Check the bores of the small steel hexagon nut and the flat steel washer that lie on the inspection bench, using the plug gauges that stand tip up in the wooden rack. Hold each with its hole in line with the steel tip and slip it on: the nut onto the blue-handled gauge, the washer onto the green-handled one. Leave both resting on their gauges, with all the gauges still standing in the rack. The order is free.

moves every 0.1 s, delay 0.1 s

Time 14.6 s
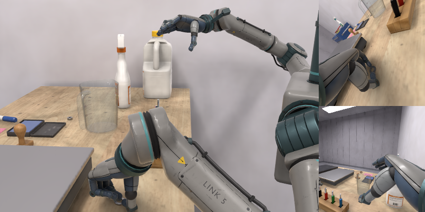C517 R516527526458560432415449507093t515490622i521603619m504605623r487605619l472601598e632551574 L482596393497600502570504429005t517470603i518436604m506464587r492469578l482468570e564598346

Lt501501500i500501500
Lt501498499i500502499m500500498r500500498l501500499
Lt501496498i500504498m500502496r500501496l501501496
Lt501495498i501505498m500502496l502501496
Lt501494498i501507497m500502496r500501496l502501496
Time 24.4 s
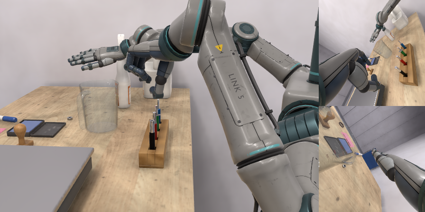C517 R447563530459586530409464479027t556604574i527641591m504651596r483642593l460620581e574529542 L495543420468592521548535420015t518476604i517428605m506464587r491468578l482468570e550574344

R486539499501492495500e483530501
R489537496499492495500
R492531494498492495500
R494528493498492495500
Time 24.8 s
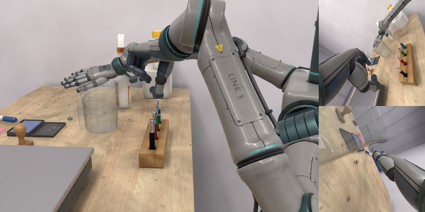C517 R441580529462589526410471468027t556604574i527641591m504651596r483642593l460620581e567541541 L495543420468592521548535420015t518476604i517428605m506464587r491468578l482468570e550574344

R495523493498493496500
R496520493497494497500
R498516494497495497500
R499513496498497497500
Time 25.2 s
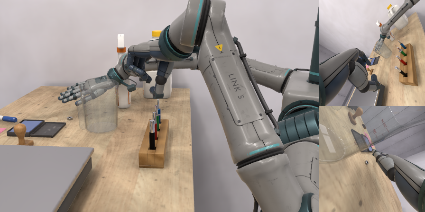C517 R439590526466592519412476459027t556604574i527641591m504651596r483642593l460620581e562552539 L495543420468592521548535420015t518476604i517428605m506464587r491468579l482468570e550574344

R499507498499498499500
hold
R500500500500500500500
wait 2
R500502499500500499500
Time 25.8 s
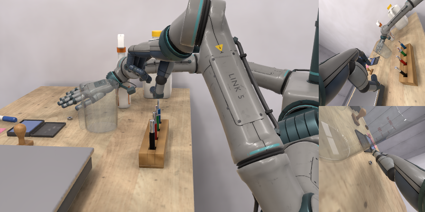C517 R439592525467593517413477458027t556604574i527641591m504651596r483642593l460620581e561553539 L495543420468592521548535420015t518476604i517428605m506464587r491468579l482468570e550574344

R501504498499500497500
R501505498498500496500
R501504499499501496500
R500504499499501496500
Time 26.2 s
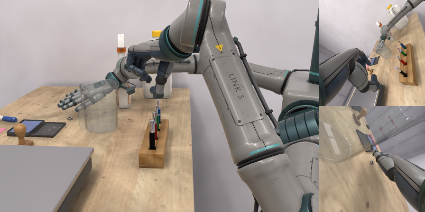C517 R440594524470594516412479458027t556604574i527641591m504651596r483642593l460620581e560554537 L495543420468592521548535420015t518476604i517428605m506464587r491468578l482468570e550574344

R501504498499500496500
R501505498498500495500
R500504498498501495500
R500505498499501496500
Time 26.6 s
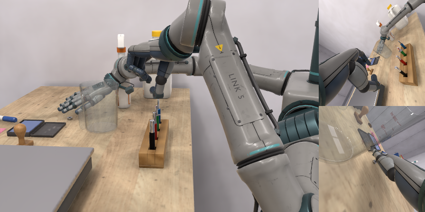C517 R440596524477596514410484459027t556604574i527641591m504651596r483642593l460620581e558556534 L495543420468592521548535420015t518476604i517428605m506464587r491468578l482468570e550574344

R501505498499500496500
R501505499499500497500
R500505499499500497500
R500505500
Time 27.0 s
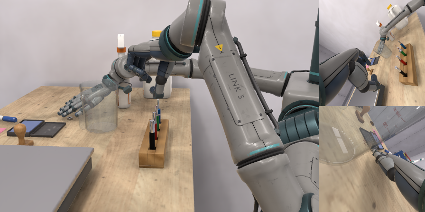C517 R441598523482598513409489460027t556604574i527641591m504651596r483642593l460620581e556557530 L495543420468592521548535420015t518476604i517428605m506464587r491468578l482468570e550574344

R500506500
R500505501
R500505500 L500500500
R500506500
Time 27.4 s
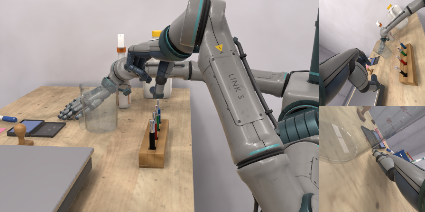C517 R441600523484598512409490460027t556604574i527641591m504651596r483642593l460620581e555559528 L495543420468592521548535420015t518476604i517428605m506464587r491468578l482468570e550574344

R500506500
R500505500
R500506500
R500499500
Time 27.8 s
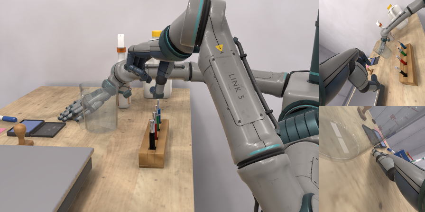C517 R441602523483598512409489460028t556604574i526642590m504652595r483642593l460620581e556560529 L495543420468592521548535420015t518476604i517428605m506464587r491468578l482468570e550574344

Ri501499501m500499500
Ri501499501m500499501
hold
Rm501500500
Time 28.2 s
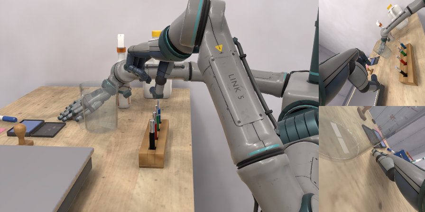C517 R441602523484598512409490460028t556604574i527642590m504651595r483642593l460620581e556559529 L495543420469592521548535420015t518476604i517428605m506464587r491468578l482468570e550574344

Ri500498502m500499502
R501501501500501500500
R504501502501502499500i500498503m500500499
R507500504501502498500m500499500
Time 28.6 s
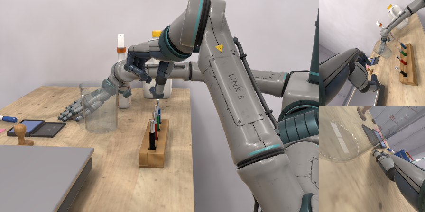C517 R441602523484598512409490460027t556604574i527641591m504651596r483642593l460620581e556559530 L495543420469592521548535420015t518476604i517428605m506464587r491468578l482468570e550574344

R508500504501502498500
R510500504501503497500i499497503m500498502
R512500505501503497500i499497504
R514500505501504497500i500497503
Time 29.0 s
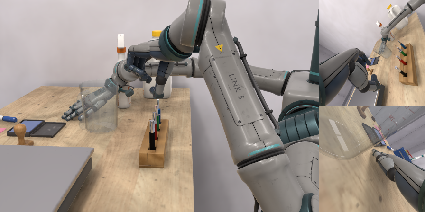C517 R445601525487598514407493464027t556604574i527641591m504651595r483642593l460620581e560554536 L495543420468592521548535420015t518476604i517428605m506464587r491468578l482468570e550574344

R516500505501505496500i500497503
R518500505501505495500i500498502m500498502
R521500505502506494500i500497503m500498503
R522500505502507494500
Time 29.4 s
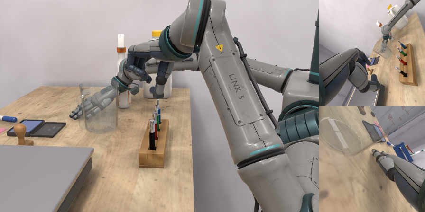C517 R451600526491598516405496470027t556604574i526641591m504651595r483642593l460620581e563549541 L495543420468592521548535420015t518476604i517428605m506464587r491468578l482468570e550574344

R524500504501507494500m501498503
R525500503501507493500i501496504m501496505
R526500501502507493500
R525500499502507493500
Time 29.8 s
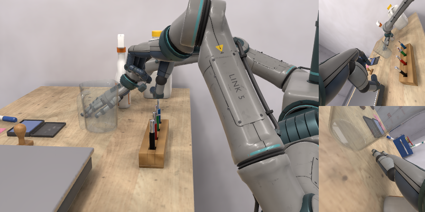C517 R461599528499598518402503480028t556604574i526641591m504652594r483642593l460620581e569541545 L495543420468592521548535420015t518476604i517428605m506464587r491468578l482468570e550574344

R525501497501507493500i501496505m501495506
R526502496501507493500
R526502495501507494500i501496506m502494507
R526502494501506494500i501495507m502494508
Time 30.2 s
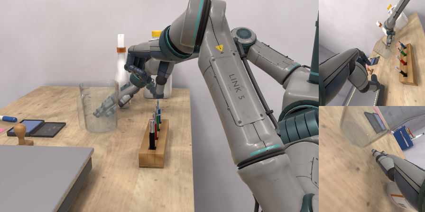C517 R472597527506598519401508491027t556604574i527641591m504652594r483642593l460620581e575533546 L495543420468592521548535420015t518476604i517428605m506464587r491468578l482468570e550574344

R526503493501505495500i501496505m502493508
R526503492500505495500i501497504
R526503492500504496500
R526504492500503496500m502494507
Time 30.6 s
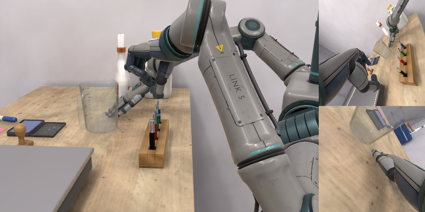C517 R483596524510598519401510500027t556604574i527640593m504651596r483642593l460620581e582525546 L495543420468592521548535420015t518476604i517428605m506464587r491468578l482468570e550574344

R526504493501502497500i500497504
R526504495501502498500i500498503m502494507
R524504496500501498500m501493507
R521504497500501498500m501494507
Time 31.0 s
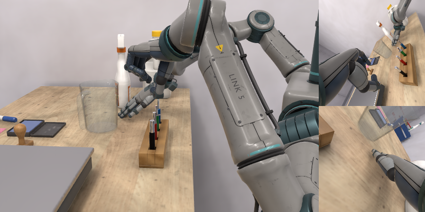C517 R494596522510598519401510504026t556604574i527640593m505650597r483642593l460620581e589519546 L495543420469592521548535420015t518476604i517428605m506464587r491468579l482468570e550574344

R518503498500500499500
R515503499500500499500i501499501
R511503500i501499501m501495505
R508503500500500498500m501495505
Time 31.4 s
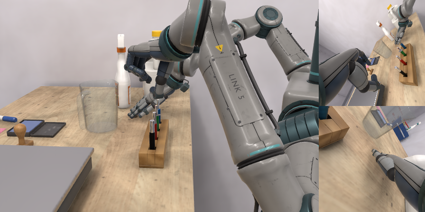C517 R501596521508598519400508505025t556604574i527639594m505649598r483642593l460620581e596516547 L495543420469592521548535420015t518476604i517428605m506464587r491468578l482468570e550574344

Ri500499500
hold
Rm501496505
Ri500498501m501496504
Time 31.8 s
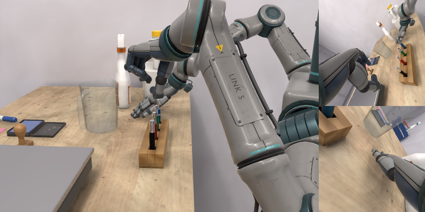C517 R503596521508598519400507505025t556604574i527639593m505649598r483642593l460620581e597515547 L495543420468592521548535420015t518476604i517428605m506464587r491468578l482468570e550574344

R499498500500500499500i499497502
R496492500499500499500i499498501m501496504
R491486500498500500500i499500501
R485481501496500502500i500502499m500502498
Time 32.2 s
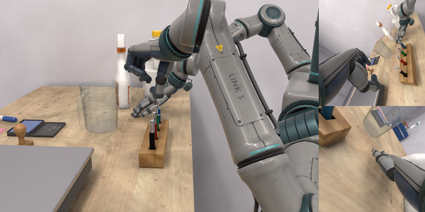C517 R503595521508598519400508505022t556604574i527636595m505646601r483642593l460620581e597515547 L495543420468592521548535420015t518476604i517428605m506464587r491468578l482468570e550574344

R481479500494501503500m499504496
R479481500494501504500m499504496
R480484500495500504500i500501499
R484489500496500503500
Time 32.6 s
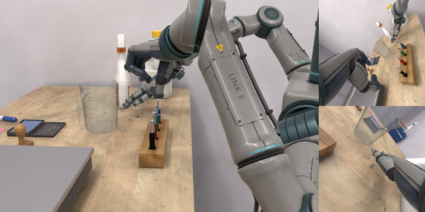C517 R495587521505599511400504505025t556604574i526638594m505649598r483642593l460620581e596516548 L495543420468592521548535420015t518476604i517428605m506464587r491468578l482468570e550574344

R490492500497501502500i500501499e496505503
Ri500501499
Ri500501499
hold
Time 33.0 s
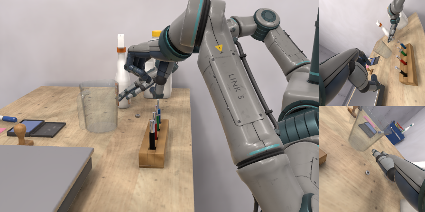C517 R491583521502600507400502506026t556604574i527639593m505650597r483642593l460620581e594518549 L495543420468592521548535420015t518476604i517428605m506464587r491468579l482468570e550574344

hold
R499500500t502499501i499499502r500501499
Rt517484510i497492509m499485514r499498502l500499501
Rt521456528i492479519m499442526r501464523l501488512
Rt503428542i491474520m500408510r505416518l508449521
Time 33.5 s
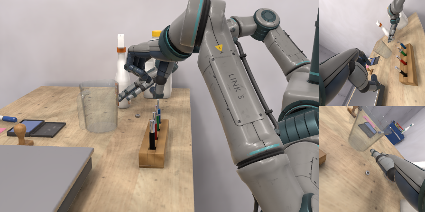C517 R490583521502600507400501506027t565597579i525636598m504642605r482640594l461620581e594518549 L495543420468592521548535420015t518476604i517428605m506464587r491468578l482468570e550574344

Rt463412541i492472517m502405476r508402491l517423504
Rt443425523r507427469l518428479
Rt454455507l521461470
Rt473478497m501494490r502491483l512490482
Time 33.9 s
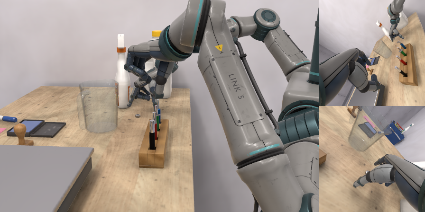C517 R490583521502600507400501506054t532504626i515606618m506540593r490538592l476538585e594518549 L495543420468592521548535420015t518476604i517428605m506464587r491468578l482468570e550574344

Rm501498496r501496490l503497492
R500500500500499500500t495506498i500490503
R500500500500498500500t498510499i500489503r500498496
R499500500499498500500t499510499i500490503
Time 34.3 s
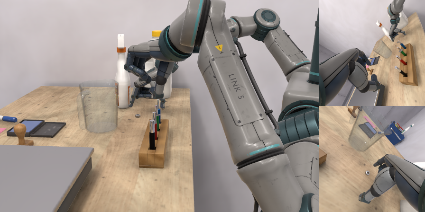C517 R490583521502600507400501505057t515496623i515599620m507536587r491532579l482533571e594518549 L495543420468592521548535420015t518476604i517428605m506464587r491468578l482468570e550574344

R498500500499497501500t500507497i500492499
R498501500499497501500t500510490i500488489
R498502501499496500500t500511487i501487484
R497501501499496500500t501511487i501489485
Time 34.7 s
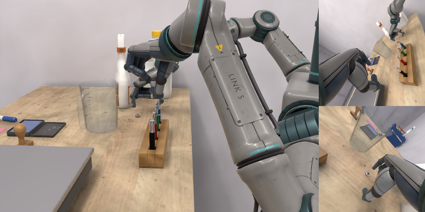C517 R490583521501600505400501501037t515509617i515585617m507536587r491532579l482532571e594520550 L495543420468592521548535420015t518476604i517428605m506464587r491468578l482468570e550574344

R497501501499495501500t502511490i502490492
R498502501499495501500t502511494i502490498
R498503501499495501500t500505498i500498499
R497503501498494501500t500511497i501490496m500499497r500499496l501499498
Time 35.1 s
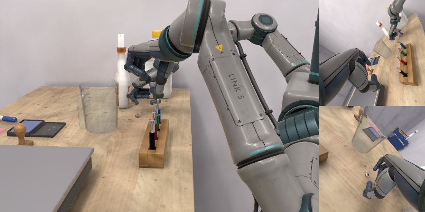C517 R488584521500600504400500493017t517522605i517572605m507536587r491532579l482532571e593522553 L495543420468592521548535420015t518476604i517428605m506464587r491468578l482468570e550574344

R497504501498494501500t500504500i500497500m499500500r500499499l501500500
R497504501499495501500
R497504500499495501500t501503499i501496500m500501500r500500499l500501500
R497503500499495501500t501512495i502486494m501499496r500499496l501500497
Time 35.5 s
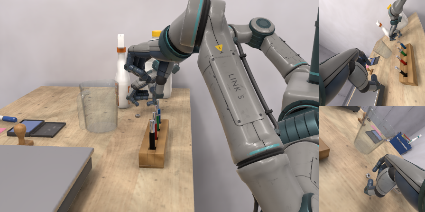C517 R487586521498600502401498485010t517528604i518568605m506536587r491531578l482532570e593526555 L495543420468592521548535420015t518476604i517428605m506464587r491468578l482468570e550574344

R497504500499495501500t500500499i500498499m501500500r500500499l500500501
R498504501499496501500t500496501i499505502m500500502r500500501
R498505501499496501500m499501503l500501502
R498504500499497501500l500501501
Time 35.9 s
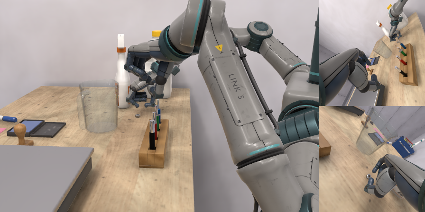C517 R486587521497600500402497478006t518530603i518565604m507536586r491531578l482532570e592529557 L495543420469592521548535420015t518476604i517428605m506464587r491468578l482468570e550574344

R499503500499497501500
R499502500
Rl501500501
R500500500
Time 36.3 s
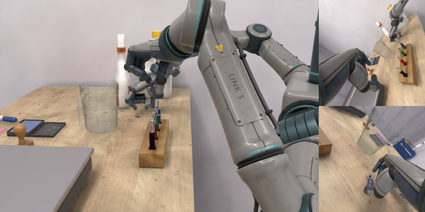C517 R485589521496600499403496475010t518528604i518568605m506536587r491531578l481533570e592531559 L495543420468592521548535420015t518476604i517428605m506464587r491468578l482468570e550574344

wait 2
R500501500
R499503500
R499505500
R499505500
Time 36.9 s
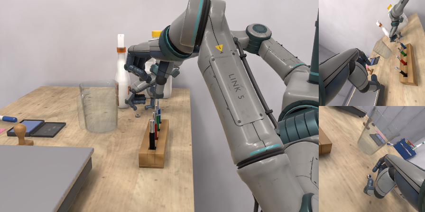C517 R485589521496600499403496475010t518528604i518568605m506536587r491531578l482532570e592531559 L495543420468592521548535420015t518476604i517428605m506464587r491468578l482468570e550574344

R499505500
R499505500
R499505501
R499505501500500499500
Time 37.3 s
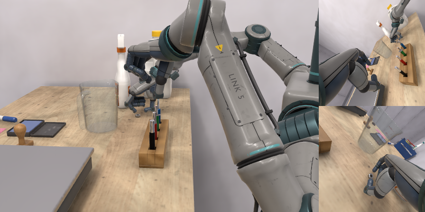C517 R485592521496600499403496475010t518528604i518568605m506536587r491531578l482532570e591532559 L495543420468592521548535420015t518476604i517428605m506464587r491468578l482468570e550574344

R498505501
R498505500
R498504501
R497504501
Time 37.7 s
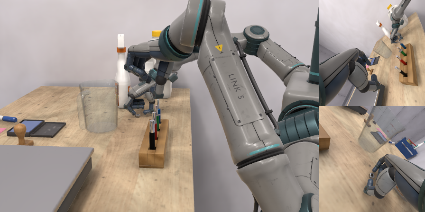C517 R484594522497600499403497475010t518528604i518568605m506536587r491531578l482532570e590533558 L495543420469592521548535420015t518476604i517428605m506464587r491468578l482468570e550574344

R497504501
R497504501
R497504501e497506502
R497504501
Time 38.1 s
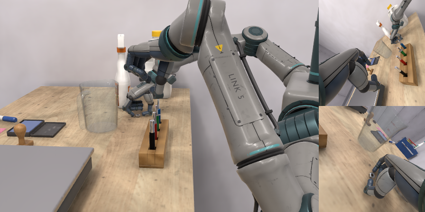C517 R483596522497600499403496475010t518528604i518568605m506536587r491531578l482532570e589533558 L495543420468592521548535420015t518476604i517428605m506464587r491468578l482468570e550574344

R500500500
hold
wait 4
Rt500502500i500498500
Rt500505501i501495500
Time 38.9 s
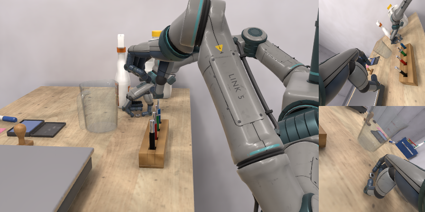C517 R483596522497600499403496475010t518528604i518568605m506536587r491531578l482532570e588535559 L495543420468592521548535420015t518476604i517428605m506464587r491468578l482468570e550574344

Rt500505500
Ri501495499
R500501500i500495499
R500502500t500501500i500495499
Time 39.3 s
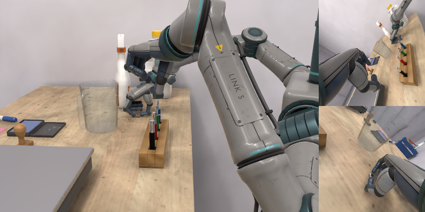C517 R483596522497600499403496475002t518532604i519563605m506536587r491531578l482532570e588535559 L495543420468592521548535420015t518476604i517428605m506464587r491468578l482468570e550574344

Rt500497500i500499500
R500502500t500500499i500498499m500499498r500500498l501500499
R500503500t501503498i501496497m501498496r500499496l501499496
Rt501505498m501498496l502499496
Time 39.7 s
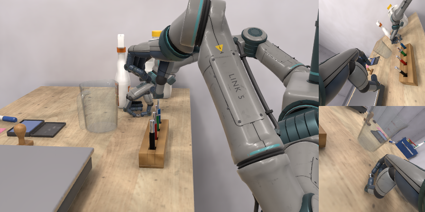C517 R483596522496600499403496475002t518531603i519561604m506536586r491531578l482532570e588535559 L495543420468592521548535420015t518476604i517428605m506464587r491468578l482468570e550574344

R500503500t500505499i501495498m500498496r500499496l502499496
R500503500m500498496r500499496l502500496
Ri501494498m500498496r500499496l501499496
Rm500499496r500499496l501499496
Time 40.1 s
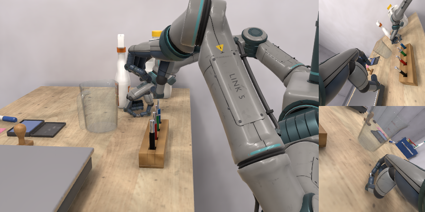C517 R483596522496600499403496475000t518534603i519561604m507533581r492530573l484531564e588535559 L495543420468592521548535420015t518476604i517428605m506464587r491468578l482468570e550574344

Rm500499496r500499496l500499496
Rm500499496r500499496
Rm500499496r500499496l500500498
Rm500499496r500499496l501501498
hold
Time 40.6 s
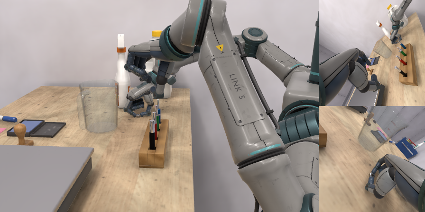C517 R483596522496600499403496475000t518534603i519561604m507532574r492528568l483530559e588535559 L495543420468592521548535420015t518476604i517428605m506464587r491468578l482468570e550574344

R499501500m500500497r500500496l500501499
R499499500
R500497500
R500491500m500501498r500501497
R500483500500500499500
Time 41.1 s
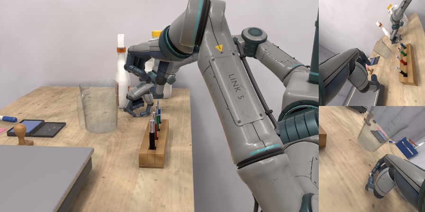C517 R483595522497600499403497475000t518534604i519560604m507532572r492528565l483531557e588534559 L495543420469592521548535420015t518476604i517428605m506464587r491468578l482468570e550574344

R502475496501500498500
R504469491501500496500
R507465483501499494500
R511464475502499493500t500505497i501493497l501500500e497483485
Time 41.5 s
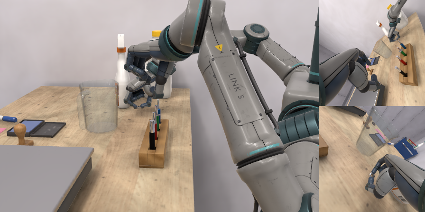C517 R484586520500600500403500475000t518534604i519560604m507532570r492529564l483531557e589530556 L495543420468592521548535420015t518476604i517428605m506464587r491468578l482468570e550574344

R514468468502499493500
R516472463502499493500
R516478461502499493500
R517481459502499493500t500506496
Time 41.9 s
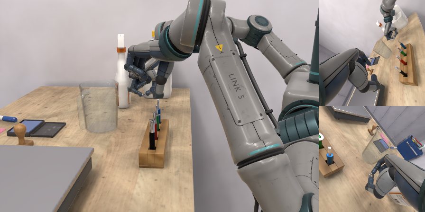C517 R490572508510600503404510473000t518534605i519559604m507532570r492529564l483531556e588522549 L495543420468592521548535420015t518476604i517428605m506464587r491468578l482468570e550574344

R516484462502500494500
R515487465501500494500e496490481
R513491469501499495500
R511496474501499495500
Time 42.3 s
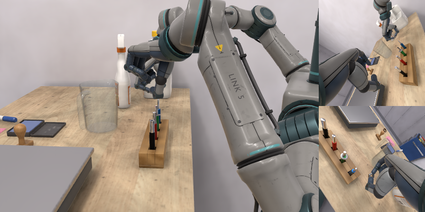C517 R498564489520598506406520473000t518534605i519559604m507532570r492529564l483531556e586515537 L495543420469592521548535420015t518476604i517428605m506464587r491468578l482468570e550574344

R508500481
R506505487
R503505494500500499500
hold
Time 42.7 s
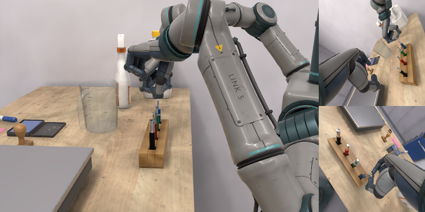C517 R501564482523597507407524473000t518534605i519559604m507532570r492529564l483531556e586513534 L495543420469592521548535420015t518476604i517428605m506464587r491468578l482468570e550574344

R500501500
hold
Rt500506495i501495498
R499499500499500498500
